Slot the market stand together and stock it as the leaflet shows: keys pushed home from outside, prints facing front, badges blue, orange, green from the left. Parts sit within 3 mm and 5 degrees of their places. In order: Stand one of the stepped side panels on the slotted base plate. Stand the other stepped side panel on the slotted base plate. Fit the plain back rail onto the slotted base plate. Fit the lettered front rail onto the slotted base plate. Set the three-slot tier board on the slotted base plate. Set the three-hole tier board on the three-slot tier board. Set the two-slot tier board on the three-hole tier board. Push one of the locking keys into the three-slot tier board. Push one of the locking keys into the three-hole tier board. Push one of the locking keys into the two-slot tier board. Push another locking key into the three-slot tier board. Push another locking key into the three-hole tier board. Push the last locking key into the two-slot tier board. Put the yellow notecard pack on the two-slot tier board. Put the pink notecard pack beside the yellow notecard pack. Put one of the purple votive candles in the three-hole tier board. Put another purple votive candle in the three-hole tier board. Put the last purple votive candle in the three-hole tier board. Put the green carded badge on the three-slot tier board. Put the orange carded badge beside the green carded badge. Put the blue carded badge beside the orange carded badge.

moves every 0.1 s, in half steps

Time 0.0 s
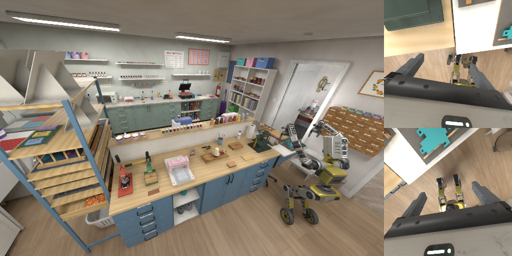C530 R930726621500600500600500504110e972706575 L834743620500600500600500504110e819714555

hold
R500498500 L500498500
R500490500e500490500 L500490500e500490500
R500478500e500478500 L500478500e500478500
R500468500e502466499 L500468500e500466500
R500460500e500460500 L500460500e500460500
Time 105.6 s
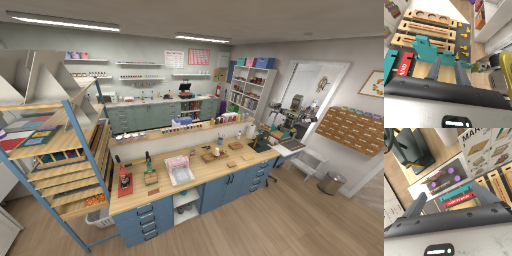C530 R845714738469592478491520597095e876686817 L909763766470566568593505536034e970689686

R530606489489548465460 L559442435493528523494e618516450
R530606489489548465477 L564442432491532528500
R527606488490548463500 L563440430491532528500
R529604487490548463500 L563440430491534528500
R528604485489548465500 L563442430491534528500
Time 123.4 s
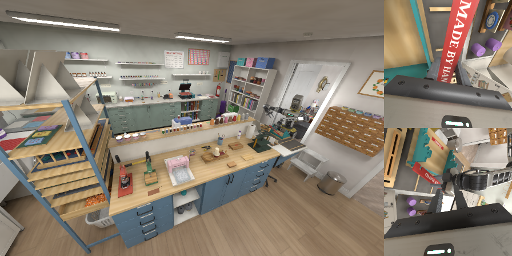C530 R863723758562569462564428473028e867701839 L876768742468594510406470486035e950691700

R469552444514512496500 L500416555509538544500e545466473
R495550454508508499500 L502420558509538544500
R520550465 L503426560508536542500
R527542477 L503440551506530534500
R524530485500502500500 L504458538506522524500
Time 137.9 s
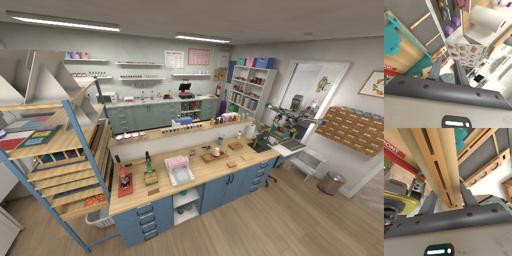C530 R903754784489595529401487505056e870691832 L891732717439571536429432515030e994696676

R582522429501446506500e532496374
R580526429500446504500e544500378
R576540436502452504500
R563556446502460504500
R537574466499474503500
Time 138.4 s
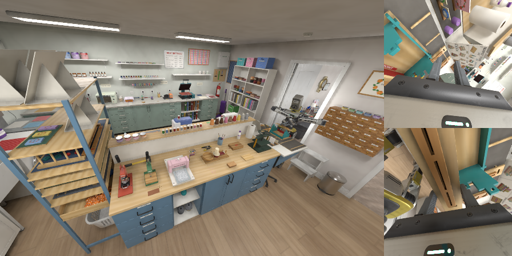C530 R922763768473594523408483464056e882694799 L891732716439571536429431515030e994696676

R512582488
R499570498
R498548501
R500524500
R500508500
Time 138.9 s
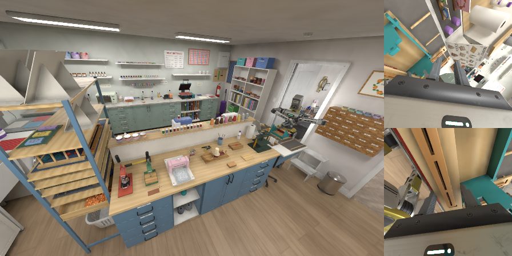C530 R923778767472594521410482460056e883703794 L891732716439571536429431515030e994696676

hold
hold
R500502500
R502506499
R502508499
R500508500
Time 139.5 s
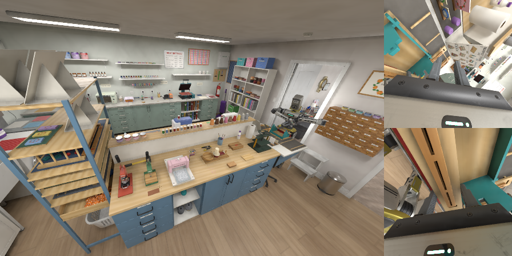C530 R924780767472594521410482460056e883704794 L891732716439571536429431515030e994696676

R497506499
R495502498501500497500
R496504500504500489500
R497508499508500483500
R499510498509500481500
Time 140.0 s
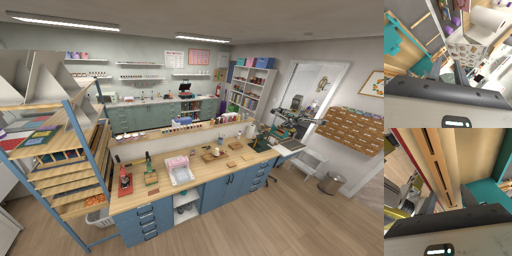C530 R923781767477594524409488460056e881706796 L891732717439571536429431515030e994696676

R500508500507500482500
R500504500
R500502500501500497500
hold
hold
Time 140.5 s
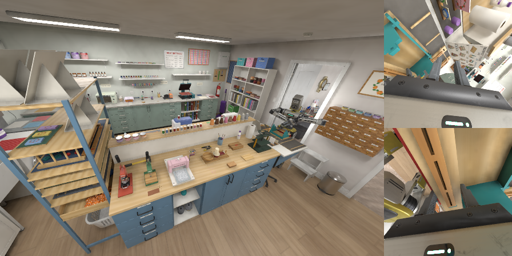C530 R923783767487595528409500460056e880709798 L891732716439571536429431515030e994696676

R500506500
R500514500
R500518500
R502516499
R500510500
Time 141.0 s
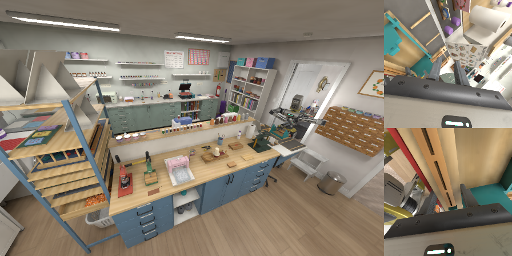C530 R923786767487595528409500460056e880711797 L891732716439571536429431515030e994696676

R500506500500500500511
hold
hold
hold
R502496499
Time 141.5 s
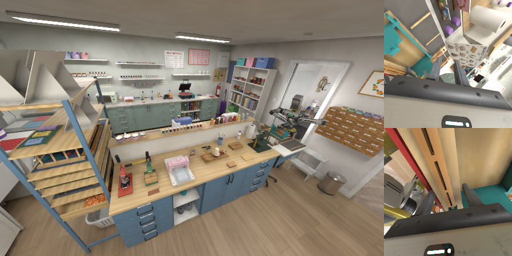C530 R923787767487595529409500460067e880711797 L891732717439571536429431515030e994696676

R505472491
R505444487498502501500
R491428500500512500500e493454518
R474424520500524500500
R453424543500538500500
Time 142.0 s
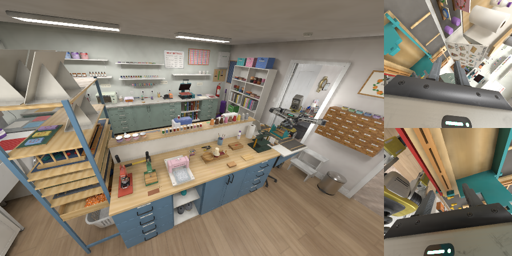C530 R920770768491595529404499472067e878702801 L891732716439571536429431515030e994696676

R439428560500550500500
R429440571502556499500
R424458575502560499500e467480628
R421490579502560499500e476496633
R419518579502560499500
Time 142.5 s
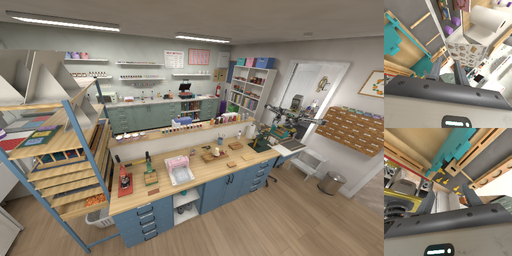C530 R900760788508595530403500525067e868696834 L891732717439571536429431515030e994696676

R420542577502558499500
R423554573501554502500
R423556573501552502500
R422552572501552502500e521532596
R421548572500552500500e526524585
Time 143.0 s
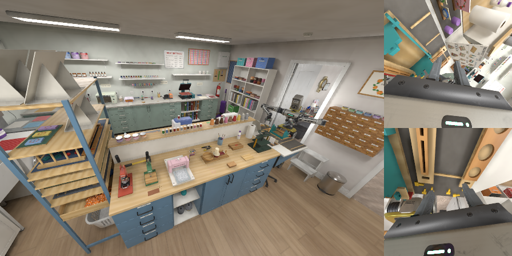C530 R881773806521595523425500567067e870706864 L891732717439571536429431515030e994696676

R419542575502552499500e529520575
R422538572501550502500
R431538566501544502500
R460540544500528500500
R492540521500512500500
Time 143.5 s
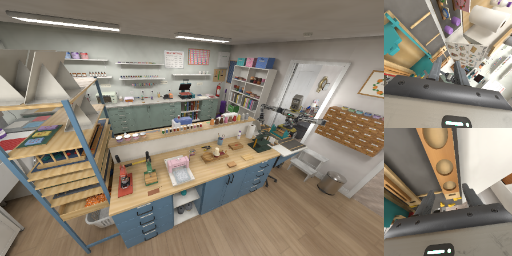C530 R863785824529595512459501591067e877712880 L891732717439571536429431515030e994696676

R505526507
hold
hold
hold
R504514500
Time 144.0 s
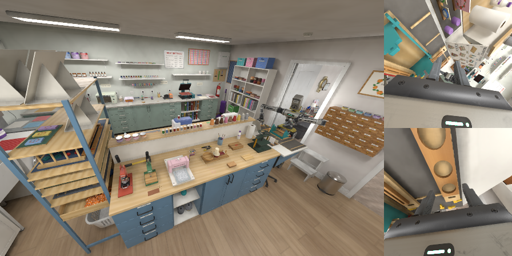C530 R863787825529595512460500592067e877713880 L891732717439571536429431515030e994696676

R507530501501498502500
R511536504
R511534504
R509532505
R506526504
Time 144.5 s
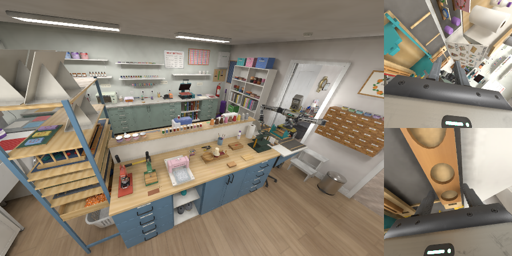C530 R866797826528595513459500591067e877715879 L891732717439571536429431515030e994696676

R505516502
R502508499
hold
R500500500
R500500500500500500460
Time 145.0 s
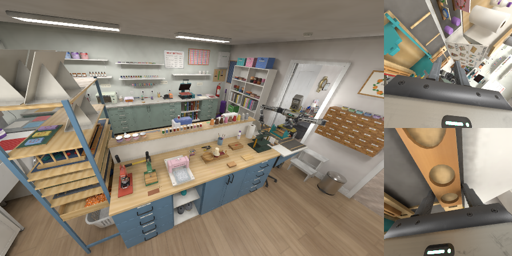C530 R866798826528595513459500591067e877716879 L891732717439571536429431515030e994696676

R500500500500500500460
R500500500500500500460
R500500500500500500490
R500496500500500500490
R500482500500500500490
R500466500
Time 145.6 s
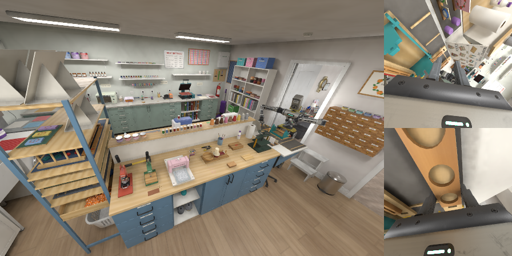C530 R866796826528595513459500591056e877716880 L891732717439571536429431515030e994696676

R500464500
R500470500
R500484500
hold
hold
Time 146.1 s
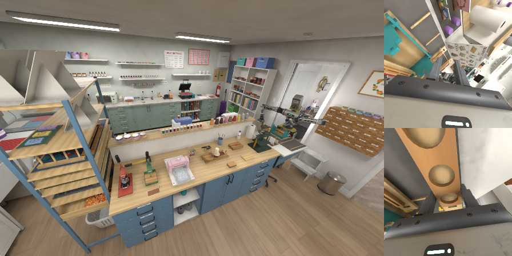C530 R866791826528595513459500591056e878714881 L891732717439571536429431515030e994696676

R520482485498510501500e503490503
R540464467496522502500e505488507
R558450453496532502500e505486507
R570442445496538502500
R574436439495542502500
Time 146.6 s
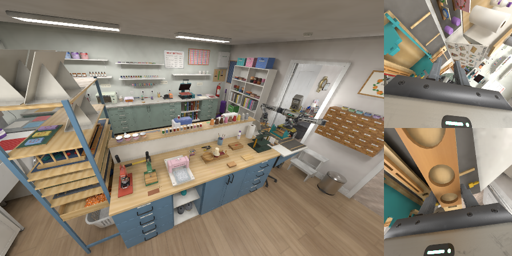C530 R878781816528596504480501598056e879711882 L891732717439571536429432515030e994696676

R575436436494544501500
R571436429494544501500
R569438424496542500500e479468463
R565440419494542501500e477460447
R560442414495544502500e474456433
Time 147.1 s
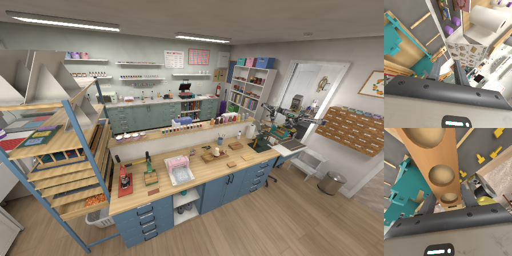C530 R899762795524596487525507597056e875704875 L891732716439571536429432515030e994696676

R557444411495544502500e476452421
R554448408494544501500e482446414
R551458403494544501500e489444400
R549468398494546501500e496444388
R542488392493546503500e506450379
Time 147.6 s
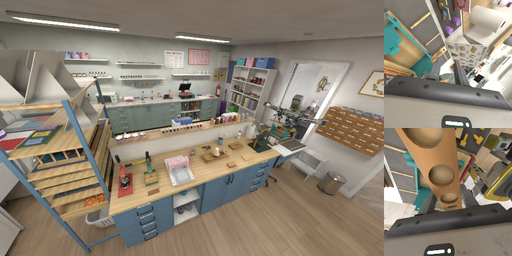C530 R913751769514596474562511578056e871690849 L891732717439571536429431515030e994696676

R536508388493548503500e516460373
R529528389495546502500e522476372
R522540392495544502500e528490376
R518546402493540503500e532500390
R515546419495534502500e531510407
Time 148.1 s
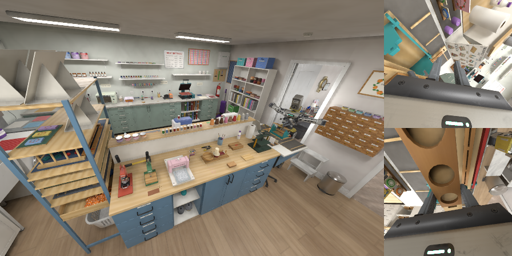C530 R920760741500594467587516547056e877684816 L891732716439571536429431515030e994696676

R507544451496520502500e520516441
R500540480e507518471
R498526495e501512488
hold
hold
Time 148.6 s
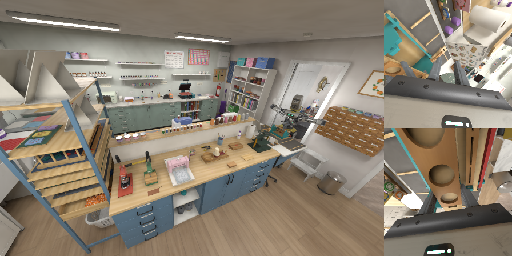C530 R921767737498594466589517541056e880687807 L891732717439571536429432515030e994696676

hold
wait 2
R498504501500502500500
R496506502
R498508501
R500508500
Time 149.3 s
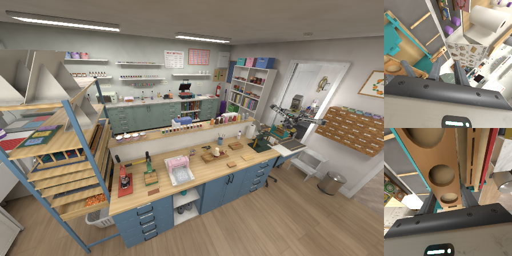C530 R920768737498594466590517541056e880688807 L891732717439571536429431515030e994696676

R497506499498500501500
R495504498500500500500
R496504500505500491500
R496508500508500483500
R497510499508500479500
